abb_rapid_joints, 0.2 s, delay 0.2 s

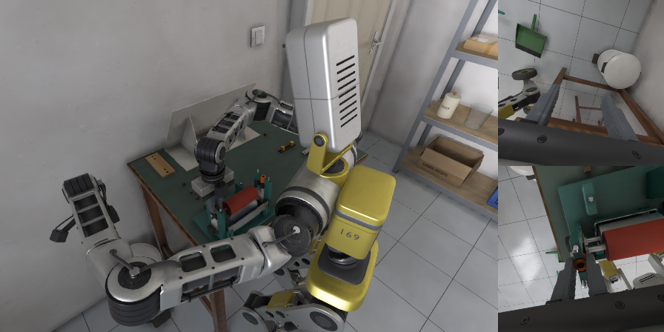R joints 103 -8 -86 90 103 -92 117, 304 128 163, -1 0 -100, -30 -96 0, 16. L joints 111 60 -108 85 -80 90 -83, 480 371 142, 1 0 -100, 95 -30 1, 60. Torso joints 338. Base. Camera -56 574 805, 37 -66 -65, -86 -50 2
T_ROB_R: MoveAbsJ [102.9,-8.4,-86.0,90.5,103.1,-91.9,116.8], vmax, fine, tool0;
T_ROB_R: g_MoveTo 15.8;
T_ROB_L: MoveAbsJ [110.6,59.8,-108.4,85.2,-79.9,90.1,-83.4], vmax, fine, tool0;
T_ROB_L: g_MoveTo 60.3;
Set_torso [337.9];
Set_base [0.0,0.0,0.0];

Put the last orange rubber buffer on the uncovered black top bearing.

T_ROB_R: MoveAbsJ [102.8,-8.4,-86.1,90.6,103.0,-91.8,116.8], vmax, fine, tool0;
T_ROB_R: g_MoveTo 25.8;
Set_base [0.1,0.0,0.0];
